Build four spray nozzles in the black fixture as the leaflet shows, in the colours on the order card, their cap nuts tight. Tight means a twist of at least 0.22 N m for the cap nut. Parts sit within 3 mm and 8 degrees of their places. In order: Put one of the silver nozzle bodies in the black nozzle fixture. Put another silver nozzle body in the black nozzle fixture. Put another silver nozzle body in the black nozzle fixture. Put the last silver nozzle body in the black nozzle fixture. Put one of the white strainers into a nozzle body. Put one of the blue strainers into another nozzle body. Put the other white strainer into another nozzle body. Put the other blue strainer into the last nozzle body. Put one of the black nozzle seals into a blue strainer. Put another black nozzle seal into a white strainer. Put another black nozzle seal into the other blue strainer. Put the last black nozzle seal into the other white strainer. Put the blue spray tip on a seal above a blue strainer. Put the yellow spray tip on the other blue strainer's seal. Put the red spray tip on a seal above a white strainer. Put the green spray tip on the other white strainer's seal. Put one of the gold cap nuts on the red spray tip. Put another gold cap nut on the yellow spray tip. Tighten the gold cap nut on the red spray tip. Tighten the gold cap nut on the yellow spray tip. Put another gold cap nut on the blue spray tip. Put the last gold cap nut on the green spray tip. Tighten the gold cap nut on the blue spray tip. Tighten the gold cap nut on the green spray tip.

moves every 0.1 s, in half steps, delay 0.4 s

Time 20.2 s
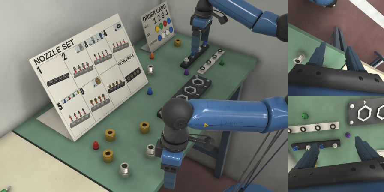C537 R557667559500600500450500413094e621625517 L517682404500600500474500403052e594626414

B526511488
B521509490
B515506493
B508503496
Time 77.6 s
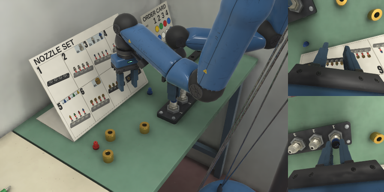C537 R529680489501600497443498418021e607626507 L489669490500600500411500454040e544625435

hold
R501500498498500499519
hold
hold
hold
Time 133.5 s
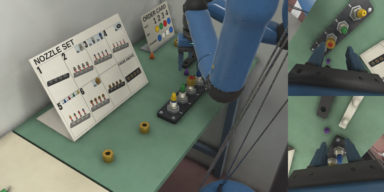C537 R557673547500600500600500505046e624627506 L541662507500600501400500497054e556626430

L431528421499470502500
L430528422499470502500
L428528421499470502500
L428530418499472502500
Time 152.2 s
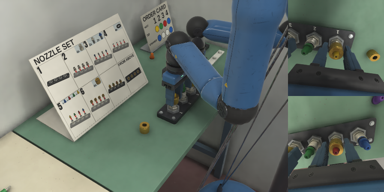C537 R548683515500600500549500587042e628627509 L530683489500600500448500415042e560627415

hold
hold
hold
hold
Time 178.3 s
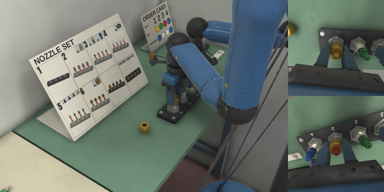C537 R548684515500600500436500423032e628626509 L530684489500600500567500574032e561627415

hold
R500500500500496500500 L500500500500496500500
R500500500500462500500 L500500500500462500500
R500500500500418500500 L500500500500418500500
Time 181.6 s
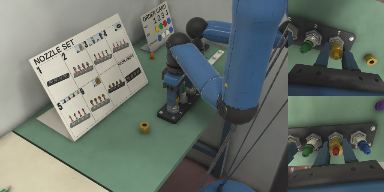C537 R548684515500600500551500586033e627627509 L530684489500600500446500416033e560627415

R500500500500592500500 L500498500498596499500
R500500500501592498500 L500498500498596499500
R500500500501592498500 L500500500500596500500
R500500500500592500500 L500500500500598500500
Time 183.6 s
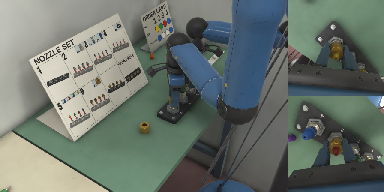C537 R548684515500600500516500401033e628626508 L530684489500600500495500600033e560627415

R500500500500524500500
R500500500500516500500
hold
hold
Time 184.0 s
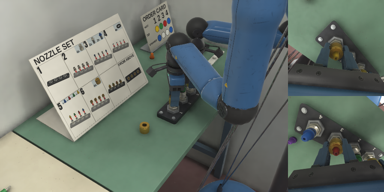C537 R548684515500600500507500400034e628627508 L530684489500600500495500600033e560627415

R500500500500508500500
R500500500500516500500
R500500500500522500500
R500500500500522500500
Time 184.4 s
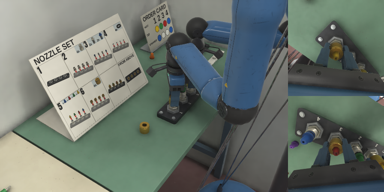C537 R548684515500600500501500400033e628627509 L530684489500600500495500600033e560627415

R500500500500514500500
hold
hold
R501500498500508500500
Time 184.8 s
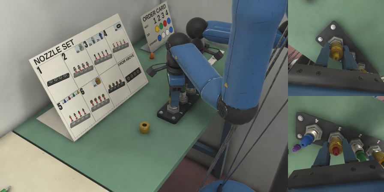C537 R548684515500600500487500401033e628627509 L530684489500600500495500600033e560627415

R501500498500516500500
R501500498500520500500
R500500500500520500500
R500500500500516500500
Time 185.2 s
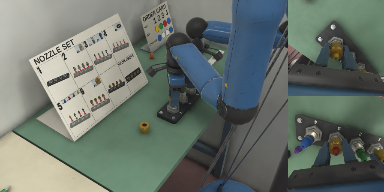C537 R548684515500600500482500402033e628627509 L530684489500600500495500600033e560627415

hold
hold
R500500500500502500521 L501500498500502500521
hold
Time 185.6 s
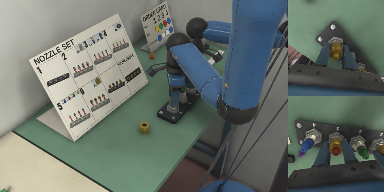C537 R548684515500600500471500404033e628627509 L530684489500600500495500600033e560627415

hold
hold
hold
hold
R500494500 L499494502
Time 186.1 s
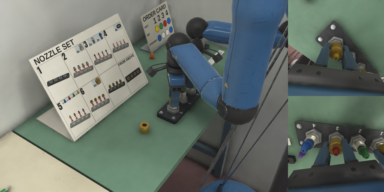C537 R548684515500600500470500405034e628627508 L530684488500600500496500600042e561627415

R500474500 L499474502
R500450500 L500450500
R500426500 L498426499500498500500
R501416508 L495414496500494500500
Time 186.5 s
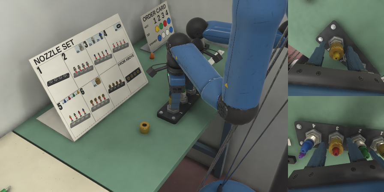C537 R548684515500600500470500405054e628627508 L530684488500600500496500600054e561627415

R498442541500492500500 L483436485498484499500
R495478578498482499500 L471470472498472499500
R495504600498478499500 L464504468500464500500
R495520605501476498500 L464528468500462500500
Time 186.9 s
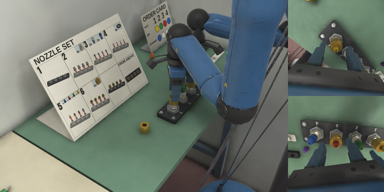C537 R548671516500600500470500405054e626627509 L529671488500600500495500600054e560627416

R495526605503476500500 L465536467499464502500
R497526606503478500500 L464536465499464502500
R497526606501476498500 L464538465500462500500
R497526606500476500500 L464536468500464500500
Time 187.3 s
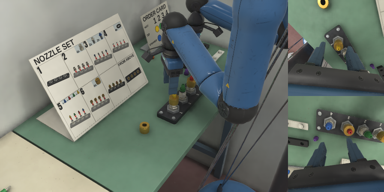C537 R547667533500600499482499402054e620627509 L523667483500600500473500596054e562627414

R497528606502476501500 L464536468499464502500
R497528606503476500500 L464536468499464502500
R496526608503476500500 L465536467499464502500
R496526608502478501500 L465534467500464500500
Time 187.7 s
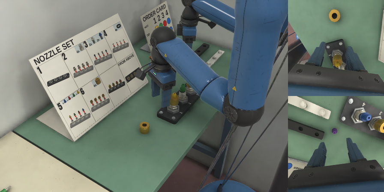C537 R546673556501600499500499400054e611626515 L515675475501600500447500585054e564626413

R495526605502478501500 L471528475500472500500
R495526605503476500500 L480520483499480502500
R497524606503476500500 L491508492
R498524602500478500500
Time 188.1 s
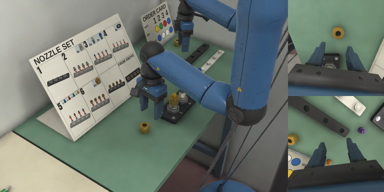C537 R545679579500600499518499402054e602624526 L507684468500600500426501567054e566626414

R498520581500482500500 L500498500
R498512557503486500500
R499506531
hold
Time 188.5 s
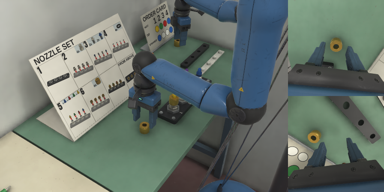C537 R544685602500600499535499406054e593616543 L503687465500600500418501557054e565626415

hold
hold
R500510500 L500504500500492500500
R500522500 L500508500500484500500
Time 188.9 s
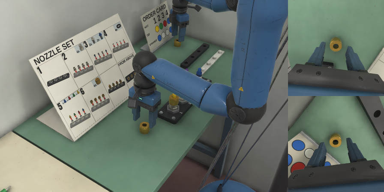C537 R544687613501600500543499410054e590612550 L503687465500600499418501557054e565626415

R500526500 L500512500502476501500
R500526500 L500516500502472501500
R500524500 L500520500500474500500
R501522498 L500522500500480500500
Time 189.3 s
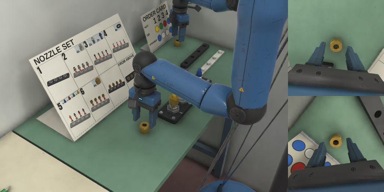C537 R544689612500600500543500409054e590612550 L504688464500600499416500554054e565626415

R501512498 L500524500500488500500
L500524500
R500500500 L500514500
R500500500 L500504500
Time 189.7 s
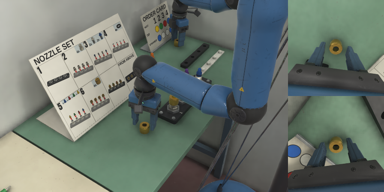C537 R544695612501600500543500409054e588610552 L503692465500600500406500535054e565626415

hold
hold
R500500500500500500470 L501500498500500500470
hold
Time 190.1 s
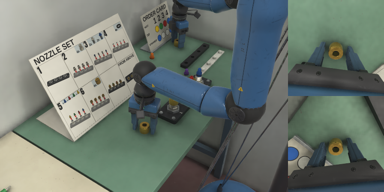C537 R544696612500600500543500409054e588610552 L503696465500600500406500533054e565626415

hold
R500498500
hold
hold
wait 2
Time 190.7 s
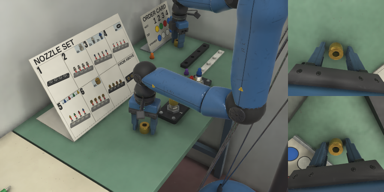C537 R544696613500600500543500409034e588610552 L503696465500600500406500533045e565626415

R500496497500498500500 L500496500
R502484489500494500500 L502478501
R504472474500488500500 L505456504
R510468450500478500500 L512434513500494500500
R512470428500470500500 L523422523500490500500
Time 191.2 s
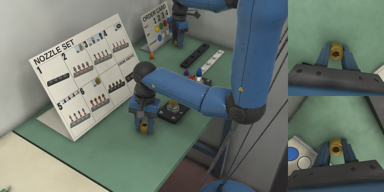C537 R544696612500600500543500410033e588610551 L503696465500600500406500533032e565626415

R513474418499466502500 L536428537500484500500
R512476420499464502500 L549440551501480498500
R513476421498464499500 L556454563500476497500
R513476421498464499500 L560466568500474497500
